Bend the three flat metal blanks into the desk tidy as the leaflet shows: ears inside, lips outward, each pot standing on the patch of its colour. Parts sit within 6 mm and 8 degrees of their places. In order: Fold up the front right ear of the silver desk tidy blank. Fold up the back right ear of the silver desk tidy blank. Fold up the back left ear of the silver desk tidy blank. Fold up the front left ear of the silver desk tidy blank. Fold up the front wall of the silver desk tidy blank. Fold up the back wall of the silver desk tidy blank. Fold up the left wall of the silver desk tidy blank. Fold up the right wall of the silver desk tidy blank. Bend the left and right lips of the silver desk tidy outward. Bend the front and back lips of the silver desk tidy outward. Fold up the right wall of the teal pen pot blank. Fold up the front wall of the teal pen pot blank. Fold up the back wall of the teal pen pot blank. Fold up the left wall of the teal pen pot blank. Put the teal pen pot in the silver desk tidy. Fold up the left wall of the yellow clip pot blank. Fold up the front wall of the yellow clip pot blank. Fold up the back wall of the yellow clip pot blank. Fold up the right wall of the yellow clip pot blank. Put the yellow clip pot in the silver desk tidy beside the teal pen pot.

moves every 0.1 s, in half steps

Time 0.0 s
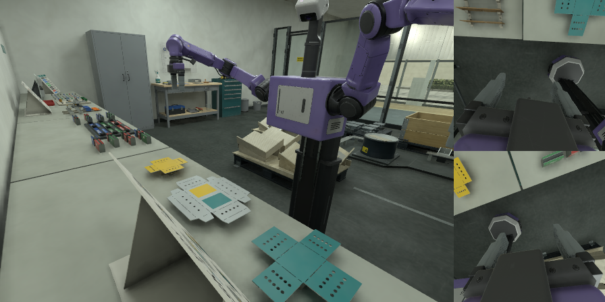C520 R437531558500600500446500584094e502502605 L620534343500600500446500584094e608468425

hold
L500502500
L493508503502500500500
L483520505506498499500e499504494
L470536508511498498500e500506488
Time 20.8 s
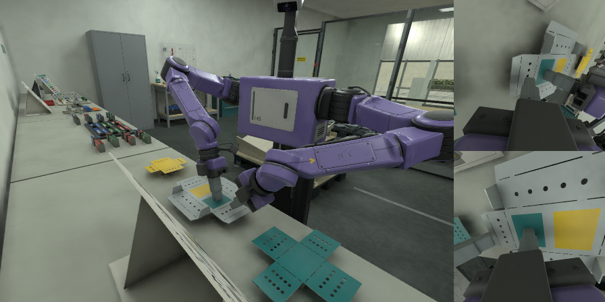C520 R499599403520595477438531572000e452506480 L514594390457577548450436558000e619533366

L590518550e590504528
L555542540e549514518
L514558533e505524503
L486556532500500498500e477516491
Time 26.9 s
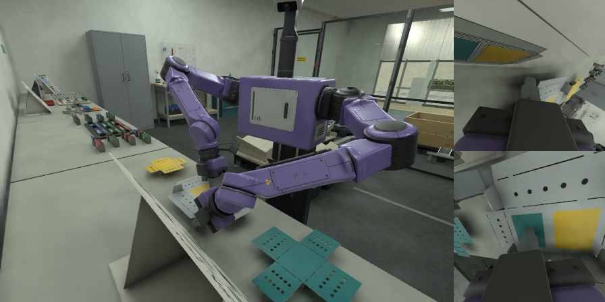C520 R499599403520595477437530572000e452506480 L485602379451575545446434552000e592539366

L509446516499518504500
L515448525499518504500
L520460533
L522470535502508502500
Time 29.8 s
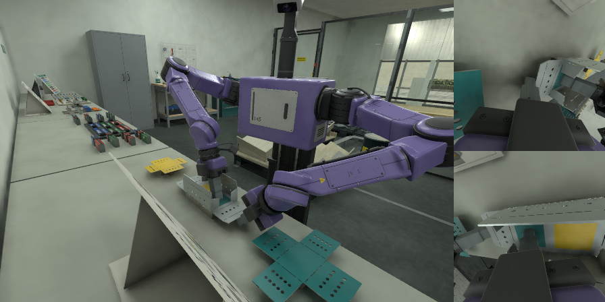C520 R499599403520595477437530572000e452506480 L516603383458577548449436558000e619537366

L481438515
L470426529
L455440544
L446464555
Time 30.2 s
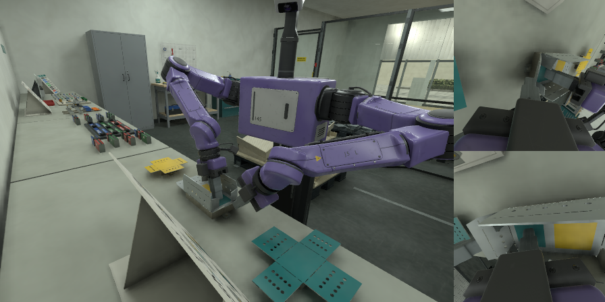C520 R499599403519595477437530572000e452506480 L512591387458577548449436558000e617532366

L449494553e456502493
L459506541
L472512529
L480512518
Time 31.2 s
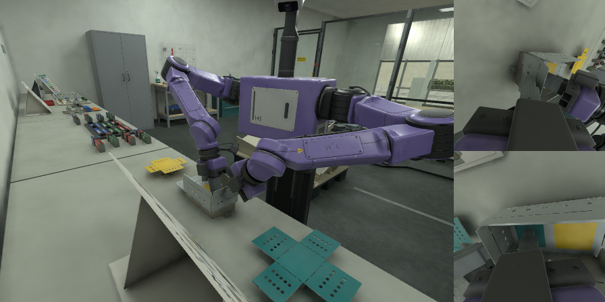C520 R499599403519595477437530572000e452506480 L506590394457577548449436558000e611532365

R498526500 L514500480
R498508500e500508498 L512470482492502490500
R495486503e496496511 L500436492481500484500
R480466520500500498500e482486541 L475424522471500474500
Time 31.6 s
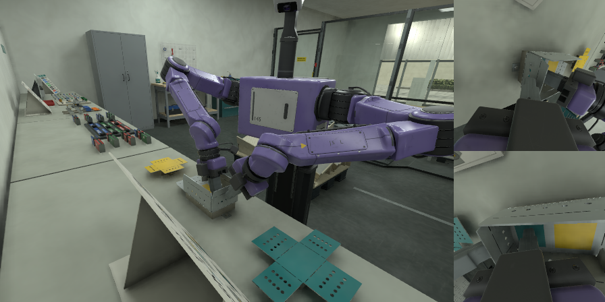C520 R499599403519596478437530572000e452506480 L508586391461580545447440560000e612529365

R461450543495500495500e467480573 L453438550463500468500
R439456570489500492500e450494610 L438478575465502469500
R424474585486500489500e443514635 L430520584471500474500
R415492589484500487500e443538654 L431558582481500484500
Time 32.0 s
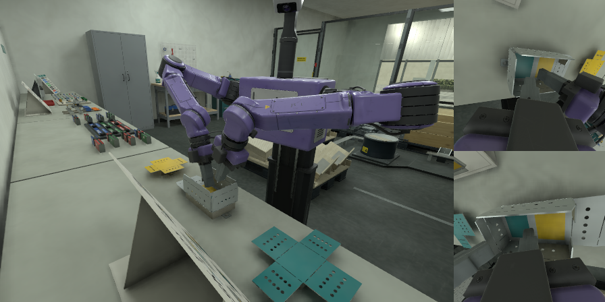C520 R490591413523593473439536571000e445505496 L498580402476593528439464570000e592517366

R415498589483500484500 L436578577487500491500
R417504590481498482500 L449586563495500497500
R421508592478498479500 L462580549496500497500e431532521
R421512592476500477500 L478562530
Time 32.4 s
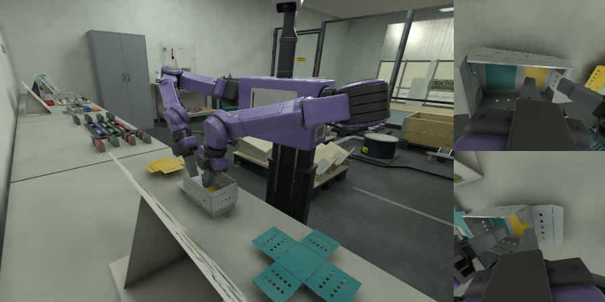C520 R477591426531588464442548566000e439515525 L489592412481596522437471572000e574518371

R425518589476500479500 L489542514
R439536571481500484500 L497532504
R460554547488500489500 L502532498
R489562512 L502526498
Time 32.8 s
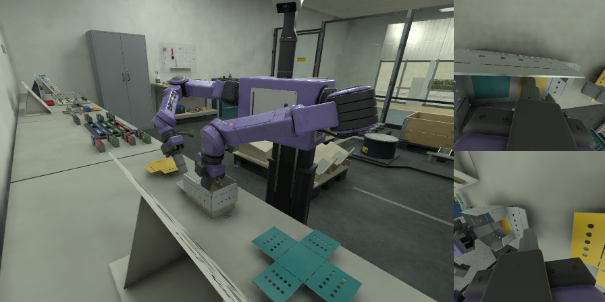C520 R465595440541578452449563558000e443526547 L487599415481596522437471572000e571521372

R511560484
R520540471
R517518475500500500500
R509484484
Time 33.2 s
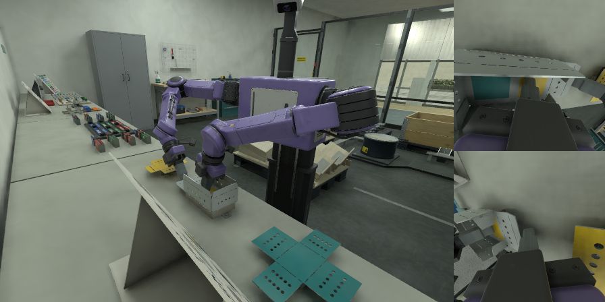C520 R466604439542577452450564558000e440526541 L487599415480596522437471572000e571522372

R509460487
R514436478e502486502
R525426466
R538438451
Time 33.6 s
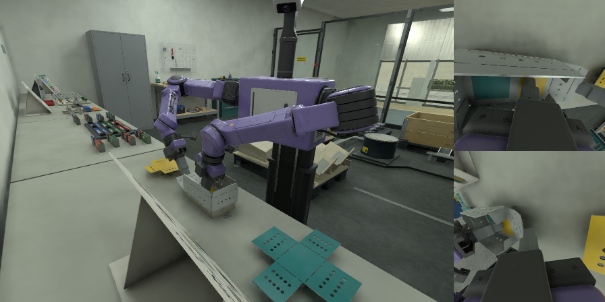C520 R468597437542577452450564558000e441524541 L487599415481596522437471572000e571522372

R549464438
R546494442
R536506454
R522510470
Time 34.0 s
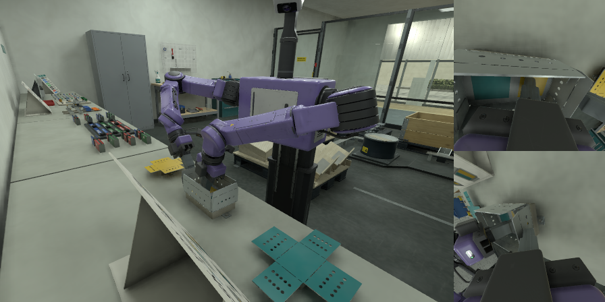C520 R475590429542577451449564558000e439519532 L487599415480596522437471572000e571522372

R516510479
hold
hold
hold
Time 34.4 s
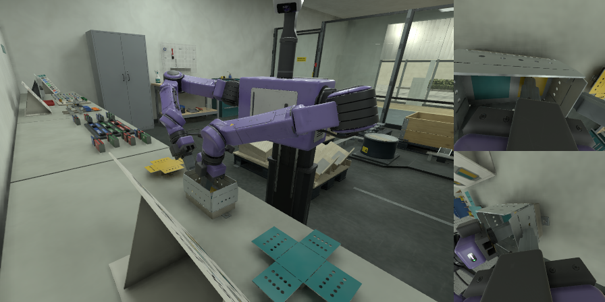C520 R477591426542576451450565557000e438519530 L487599415481596521437471572000e571522372

R493506507
R482498519504498501500 L502520498
R480480520516498511500e504488513 L502504498
R485458513528500524500e506450479 L505482495498500498500e507490497
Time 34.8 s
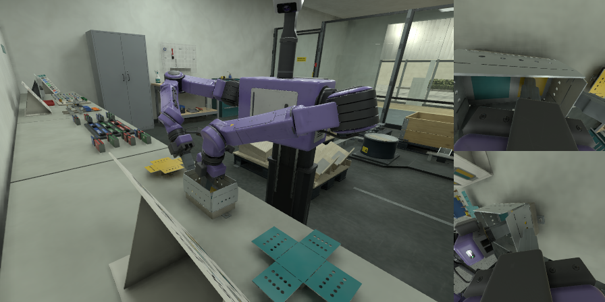C520 R475589429540580455447561560000e439519532 L487599415481596522437471572000e571522372

R496446501542500535500e510414437 L523448474493500493500e520464494
R503444495549502542500 L545414446484500487500e538438495
R513456488552500547500 L572398414474500478500e547418499
R518474481552500547518 L583406398469500473518e550418504
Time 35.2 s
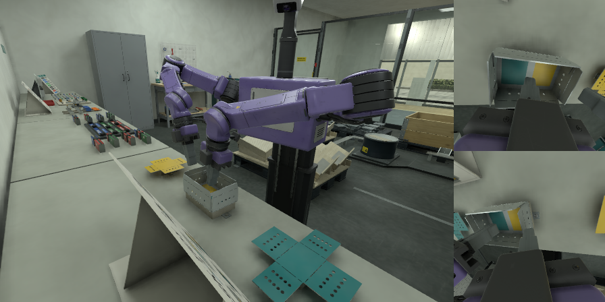C520 R476580428518596479437527572000e442503519 L495586406489599512435484574000e577513371

R518496479545500540500 L576444407471500474500e542442502
R516510479537500532500 L559482430480500480500
R509512485521500518500 L534504460488500487500
R503508495510500510500
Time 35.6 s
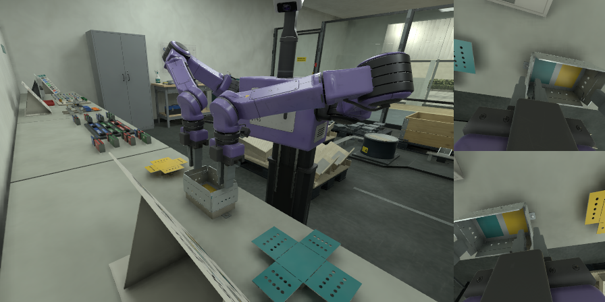C520 R478581425501600500434501575018e451491497 L505581394499600500434499575018e583506371

R500502500502500502500
hold
hold
hold
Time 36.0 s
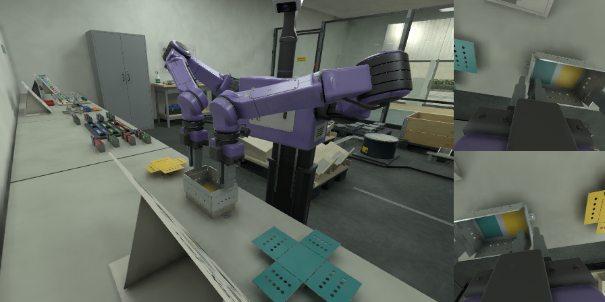C520 R478581425500600500434500575018e452491496 L505581394500600500434500575018e583505371

L500502498
hold
R500500502
hold
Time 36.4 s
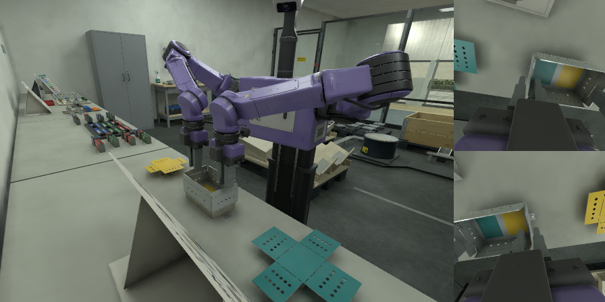C520 R478581425500600500434500575018e452491496 L505581394500600500434500575018e583505371

hold
R500522500 L500524502
R500540500 L499542506
R500542500 L499542506
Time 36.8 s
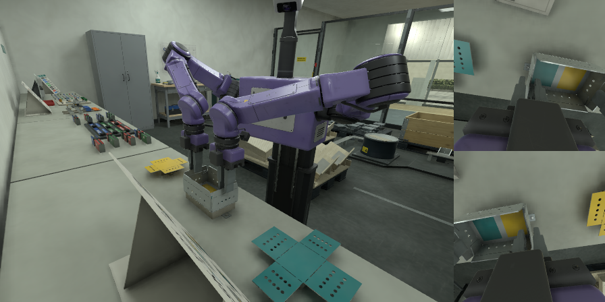C520 R478585425500600500434500575018e451492495 L505586395500600500434500575018e582507371

R500522498500500500482 L497520504502502500482
hold
hold
L500500502500500500500
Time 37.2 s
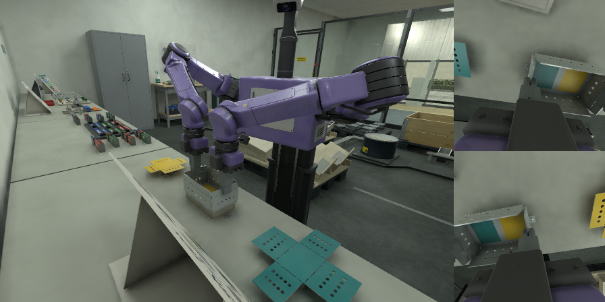C520 R478587425500600500434500576001e451493494 L505587394500600500435500576001e581508371

R502498498496500497500 L498500502504500503500
R502500498482500486500e471524541 L498500502518500514500e538528481
R502500498465500471500 L500500502535500529500
R502498498448500455500 L500500502554500545500
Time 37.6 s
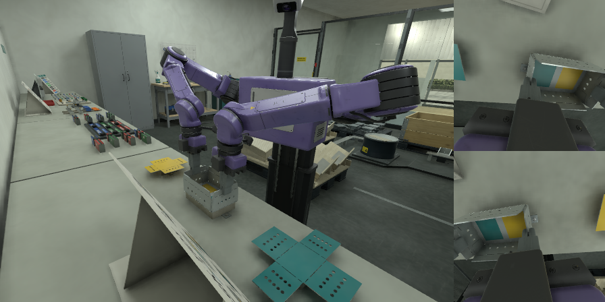C520 R478587425507599492435510575001e448496500 L504587394494600508435490576001e586511368

R502500500438500445500 L502500502563500553500e629596468
R502500500439500447500 L500500502563498553500
R500500500448500453500 L502500502554498545500
R500500500467500471500 L500500502535498529500
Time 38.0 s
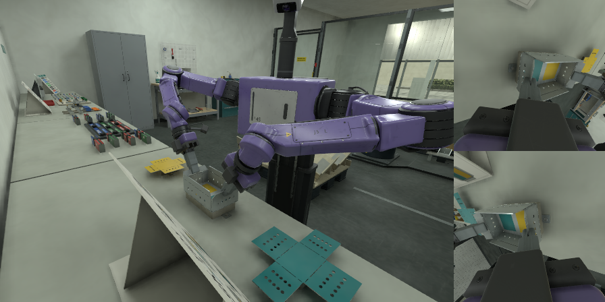C520 R478587425537582457446557562001e439513524 L505587394463582543447443562001e606526364

R500500500483500484512 L500500502518500514512
hold
hold
R500500500
R500496502502500502500 L502496498498498500500
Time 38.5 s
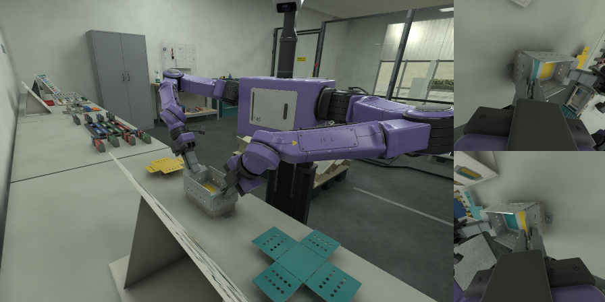C520 R478587425541579453448562559013e439517528 L505587394460579547449438560013e609529365

R491480513509500508500 L511480488491498492500
R484464521521500516500e506468499 L518464479481500484500
R487460516537500532500 L513460484463502468500
R497470504552500545495 L504470499448502455495e415420508
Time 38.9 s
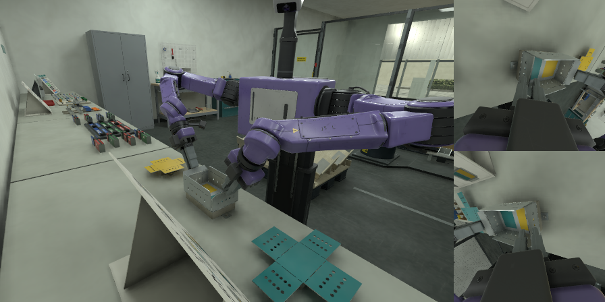C520 R476583428534586462444551565013e439512527 L507583392467586539444449565013e608524365

R506488491566500556500 L492488511434500442500e369402521
R509502485568500558500 L488502510430498441500e347404539
R509508487550500545500 L491510506447498457500
R505512495 L495512503
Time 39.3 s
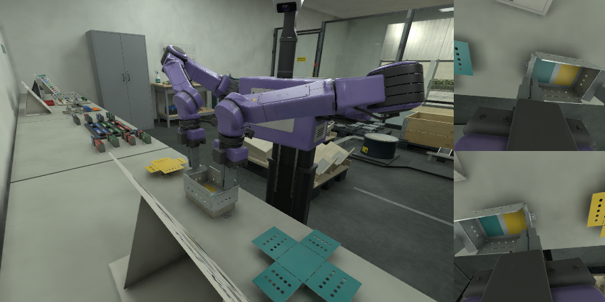C520 R477582426506600494435509575006e449493500 L505582393495600507435491575006e586508369

R502522502 L502522502
R502530502 L502530502
R500528502 L502528500
R497526504 L503526496
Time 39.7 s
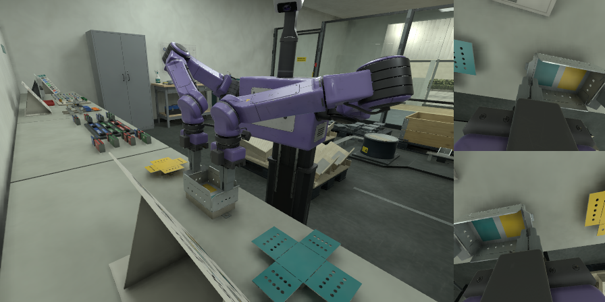C520 R478584426499600499434500575006e451493496 L505584394499600499434500575006e583508370

R495526505 L505528495
R495528507 L505528493
R495530505 L503530495
R497530504e490518498 L503532496
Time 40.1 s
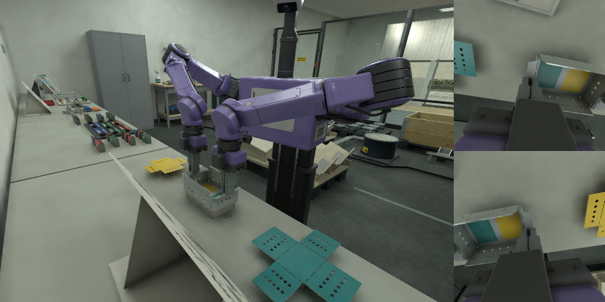C520 R477586427499600500434499575007e450494496 L506586393500600499434501576006e583509370

R498524500e492516498
Re494512499
hold
hold
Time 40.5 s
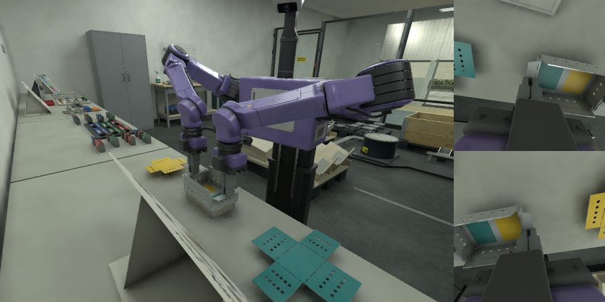C520 R476587427500600500434500575006e449495497 L506587392500600500434500575006e584509370

hold
R500502500 L500502500
R500486498500498498500 L500486500502504498500
R499464496500478500500 L499464504500522498500e508492500
R500446492500456500500 L500446508500544500500e508492500
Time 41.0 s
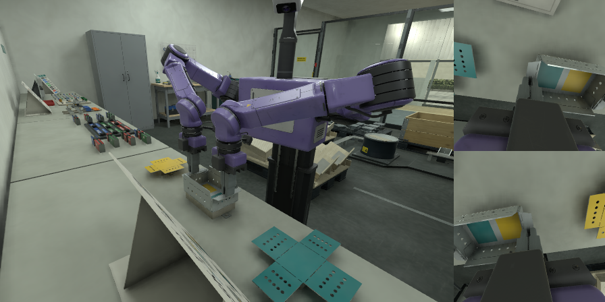C520 R476587427500600500434500575006e450494498 L506587392500600500435500576006e584508370

R498452489500436500500 L505452517500564500500e507500497
R497472483500424500512 L506472522500576500512e505510495
R494492476500420500500 L505492525500580500500
R492500470500418500500e487536483 L505500527500582500500
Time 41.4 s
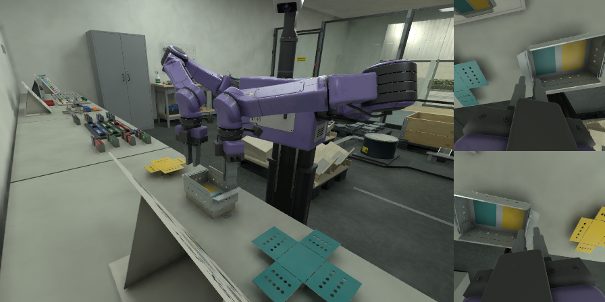C520 R476579424500600500408500539018e448496498 L507579396500600500474500597018e585509369

R494502468500418500500e488538479 L506502530500582500500
R496502469500418500500e490538478 L508500532500582500500
R496500471500420500500e492534478 L508500532500580500500
R494502470500420500500e494532478 L508502532500580500500
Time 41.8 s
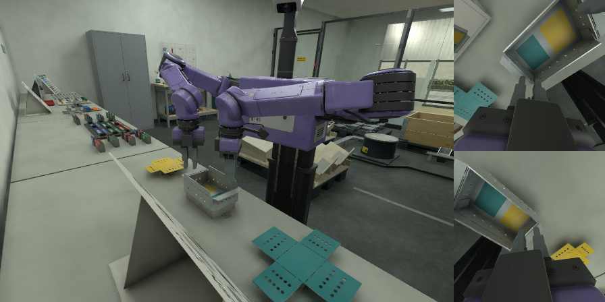C520 R475579419500600500400500491018e446502494 L508579401500600500523500597018e585513368

R492502468500420500500e496530479 L508504532500580500500
R494504468498420500500e496532479 L506504532500580500500
R495508473498430500500e498530481 L507510528500570500500
R498514481498446500500e497528485 L506514522500554500500
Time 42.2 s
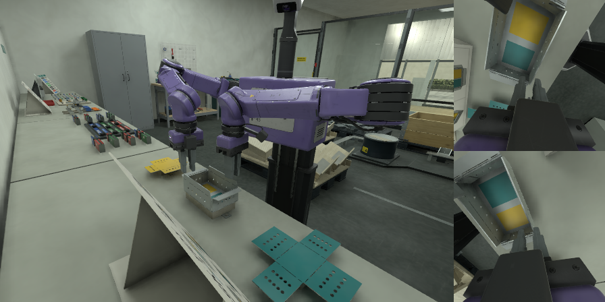C520 R474580413500600500416500446018e446508491 L509580406500600500565500576018e584517368

R498514489500468502500e498520489 L503514515500532500500
R499508494e499510494
R500502498500496500500 L500502502500504500500
R500500500
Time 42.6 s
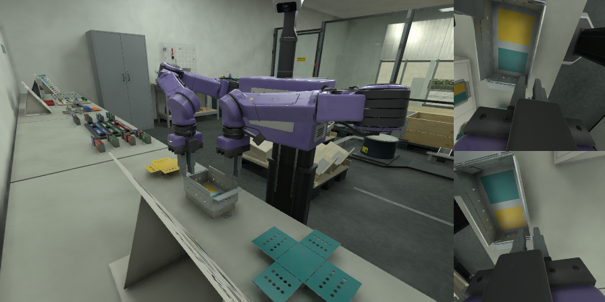C520 R473582412500600500424500435018e446510489 L510582408500600500576500565018e583519368

hold
R500504500 L500504500
R500522500 L500522498
R500540500500498502500 L500540498500498500500
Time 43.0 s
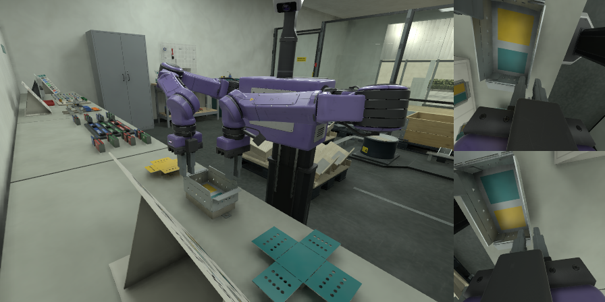C520 R473582412500600500424500435018e445511489 L510582408500600500576500565018e583520368

R500538500 L500538500
R500522500500500500482 L498520500500498500482
hold
R502500502
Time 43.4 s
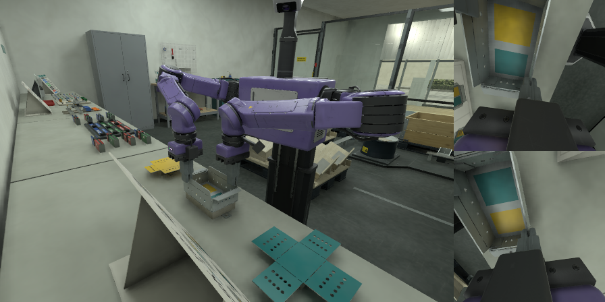C520 R473587412500600500425500434004e445513488 L510587408500600500575500566001e582522367

hold
R502500502502500498500 L498500498497500504500
R500500500516500483500 L498500498484498517500e515504495
R500500500529500465500 L500500498469498535500
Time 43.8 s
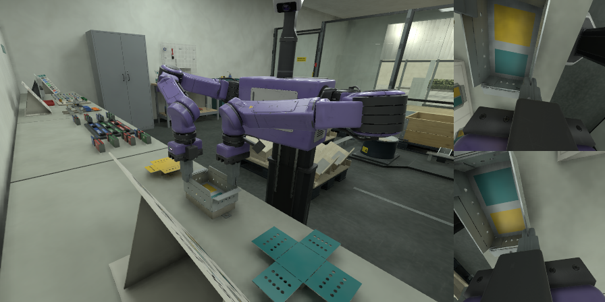C520 R473587412502600502424502434001e445513488 L510587408498600498576502565001e583522367

R500502500545500448500 L500500498453498552500e528498493
R500500500553500439500 L502502498445500560500
R498502500552500441500 L502502498448500559500e506504499
R498502498545500450500 L504500501455500550500
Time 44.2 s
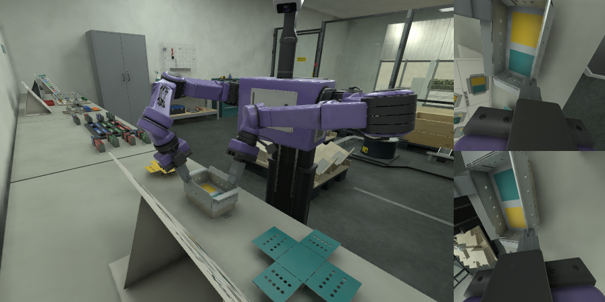C520 R473587412534589530433546442001e450520477 L509587408466589470567546559001e587522366

R498502498527500469500 L502500500471498533500
R498500498513500484512 L502500500487500516512
R498500500503500496500
hold
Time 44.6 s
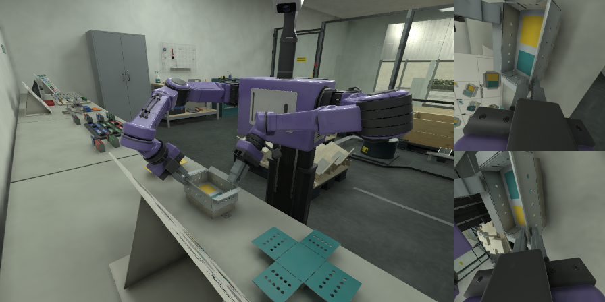C520 R473587411547578541441562448013e455524470 L510587408453579459559562552013e585522367

hold
R498498498498500502500 L502498502500500498500
R490480490492500511500 L512480511508500491500
R481464484484500521500e488470520 L521464518516500481500e515474499
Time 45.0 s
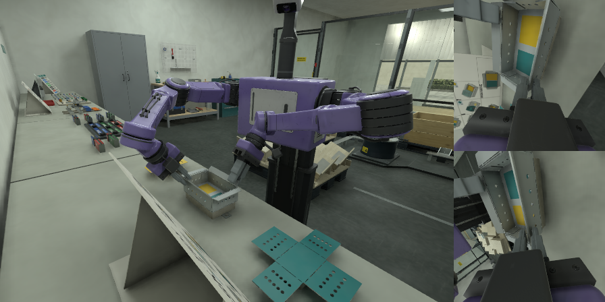C520 R473587411545580540440560447013e455524471 L510587409455580460560560552013e585522367

R484458489468500537500 L518460514532498463500e518472500
R496470499455500552495 L505472503545498448495e508482502
R507488507442500564500 L491488494558500434500e487498504
R510500510440500566500 L485498491560500432500e468510506
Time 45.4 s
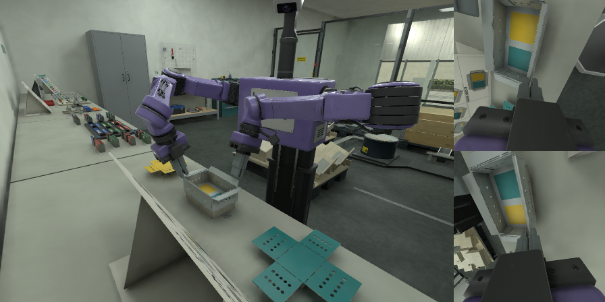C520 R471581410520596519428528437006e449514481 L512581410479596480572529564006e587518367

R511508506456500546500 L487506493544502452500e471512504
R507514504 L495514497523500476500
R502524500495500507500 L500524500
R500530500 L502532498
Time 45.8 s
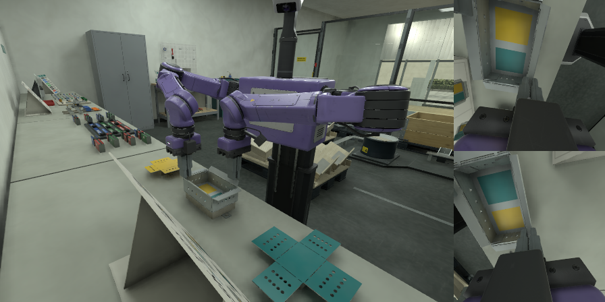C520 R472583411500600500425500434006e446511489 L510583409500600500575500566006e583520367

R498528498 L502528500500500500500
R498526498 L502526502
R495530495 L502526502
R495532495 L500524500
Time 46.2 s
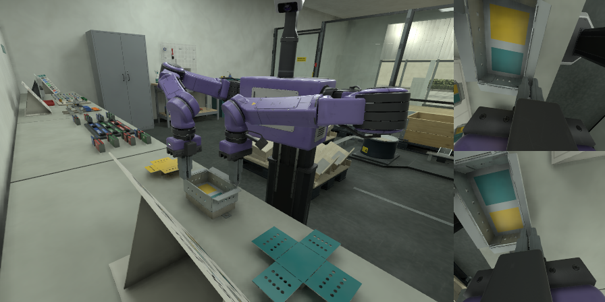C520 R472584411498600499425498434007e446511488 L512585410500600500575500566007e583521367

R495536495 L500526500
R498536498 L500526498
hold
L500518498
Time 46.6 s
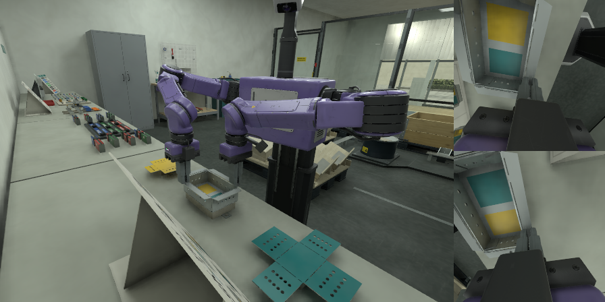C520 R471587410499600499425498434006e446512487 L512587410500600500575500566006e583522367

hold
hold
R502504502 L500502498e502506498
R502486502 L500486498
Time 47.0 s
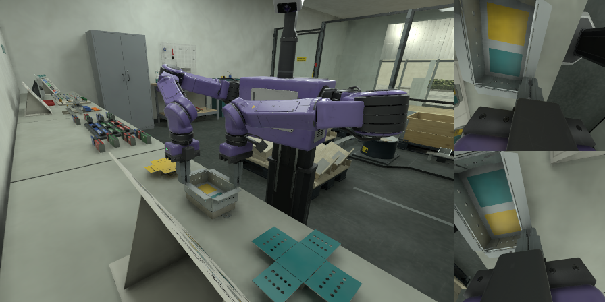C520 R471587410499600499425498434006e446512487 L512588410500600499575501566006e583522367

R506464501501508494500e500486508 L499464496
R510446500500518492500e500480512 L499448494500496500500
R516452501497540485500 L496452487502484498500
R516470501494556478494 L494470478507470497494
